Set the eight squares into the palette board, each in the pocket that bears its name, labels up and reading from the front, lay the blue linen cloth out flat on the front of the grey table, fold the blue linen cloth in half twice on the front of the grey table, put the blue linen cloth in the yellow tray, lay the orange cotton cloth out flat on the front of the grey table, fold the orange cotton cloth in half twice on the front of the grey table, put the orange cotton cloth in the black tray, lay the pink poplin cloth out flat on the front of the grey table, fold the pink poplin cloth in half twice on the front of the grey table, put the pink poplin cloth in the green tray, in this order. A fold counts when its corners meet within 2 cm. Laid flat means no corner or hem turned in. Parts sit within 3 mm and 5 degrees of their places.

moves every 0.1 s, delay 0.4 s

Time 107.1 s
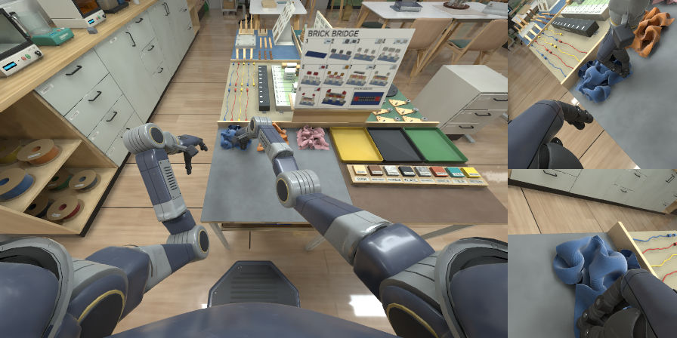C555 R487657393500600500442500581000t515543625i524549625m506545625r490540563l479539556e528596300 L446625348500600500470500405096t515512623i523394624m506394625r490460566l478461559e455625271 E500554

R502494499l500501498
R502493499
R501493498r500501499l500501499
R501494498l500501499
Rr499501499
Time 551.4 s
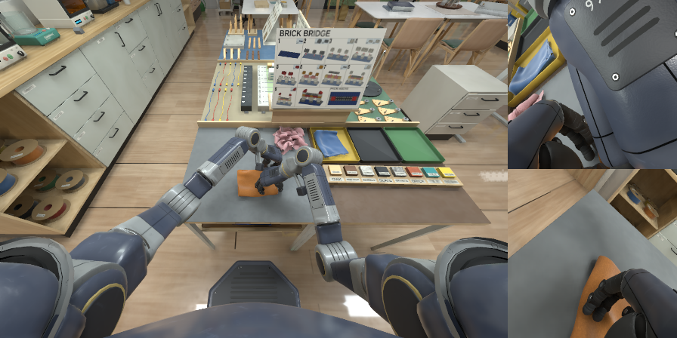C555 R513657332499600503400499500057t510497624i523569625m506569625r490540566l478539560e553630264 L516657362490599511402493482009t515465624i524441625m506442625r490460566l479461560e445611296 E500554

R503491500
R503488500 Li500498500
R507488500
R511491499
R514496499
R515500499
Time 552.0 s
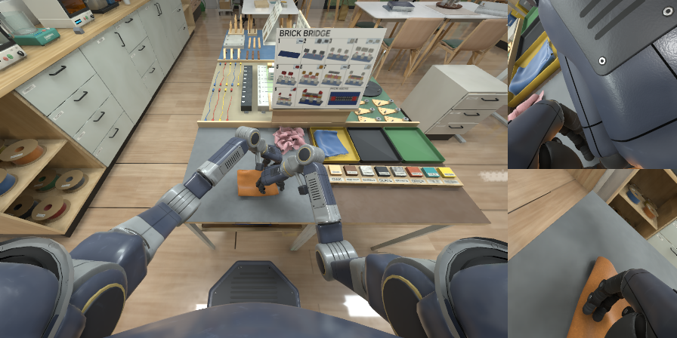C555 R514654332499600503400499500058t510496624i524569625m506569625r490540566l478539560e553630264 L516656362491599511402493482008t515465624i524442626m506442625r490460566l479461560e445611296 E500554

R515503499
R513506499
R508509499
R503511499
R501510500
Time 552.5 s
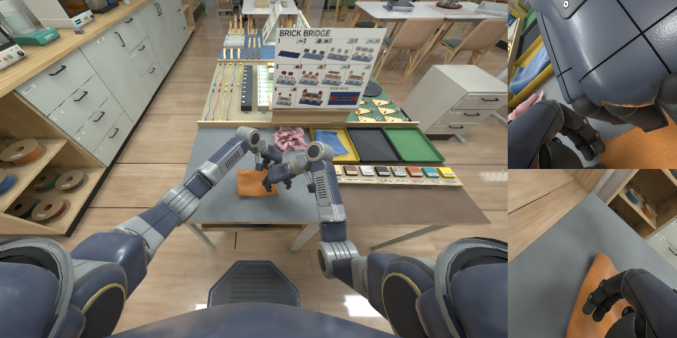C555 R520652332499600503400499500058t510496624i524569625m506569625r490540566l478539560e554630265 L516657362490599511402493482009t515465624i524441625m506442625r490460566l479461560e445611296 E500554

R500507500
R500503499 Li500499501
hold
Rm500501501
Li500499500
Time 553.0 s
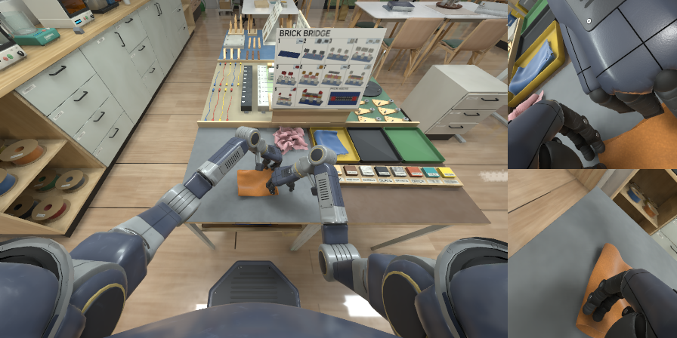C555 R524657332499600503400499500058t510496624i524569625m506569625r490540566l478539560e555631263 L516657362490599511402493482009t515465624i524441625m506442625r490460566l479461560e445611296 E500554

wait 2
R501498499 L499495499
R501493499 L498488499
R501486498 L496481498
R501481496 L493477496501499500500i500501500
R501481493500501501500 L487480494500495499500
R502484490500502502500 L481485493498491498500
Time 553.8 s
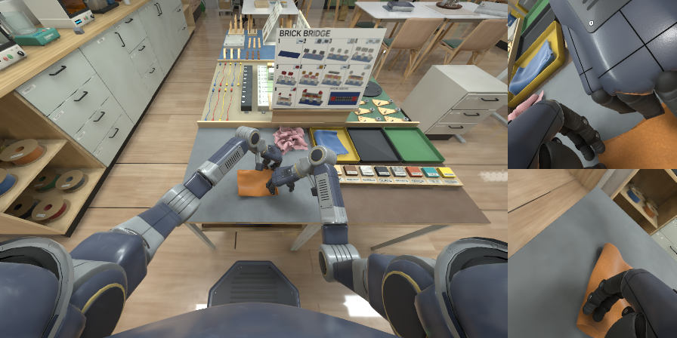C555 R524657332499600503400499500058t510496624i524569625m506569625r490540566l478539560e555631263 L516656362490599511402492482009t515465624i523441626m506442625r490460566l479461560e445611296 E500554

R503489490501505504500 L476487492497488497500
R503493491502509505500 L472487490498486496500
R503495491502510506500 L470487488498485496500
R503496491502510507500 L469487488497486496500
R504495490501510507500 L470487490497486496500e486509484
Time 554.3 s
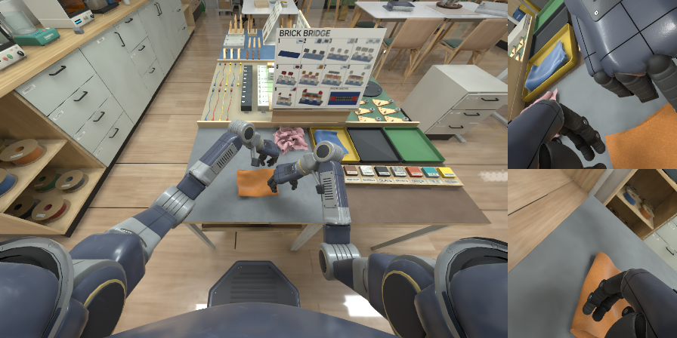C555 R525648329498600503400498502058t510496624i524569625m506569625r490540566l478539560e555631263 L510646360491599510403494475008t515465624i523442626m506442625r490460566l479461560e440612294 E500554

R504494489501510507500 L471488491497485497500
R504494489502510507500 L472490491498485498500
R504494488502510506500 L474493490498484498500
R505494487502510506500 L474494490499483498500
R505495486502510507500 L474495490500483499500
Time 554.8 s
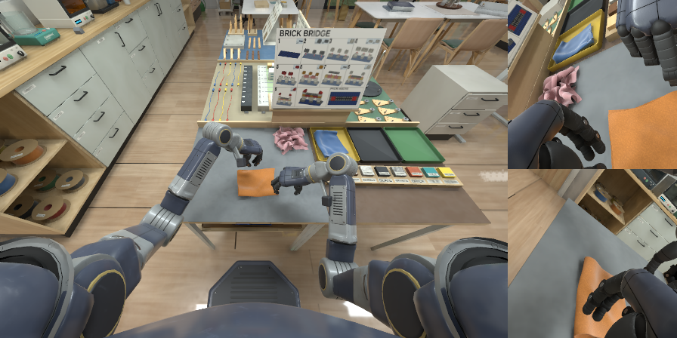C555 R526645325487599508403486520058t510496624i524569625m506569625r490540566l478539560e553633253 L494639355498600504413500450008t515465625i523442626m506442625r490460566l479461560e432620284 E500554

R504495486502510507500 L477497491500484500500
R504495487502510507500 L479498492499484501500
R505496488502510507500 L480499491499483501500
R504496488502510506500 L482499491500483500500
R503496488501509506500 L483499493500485500500
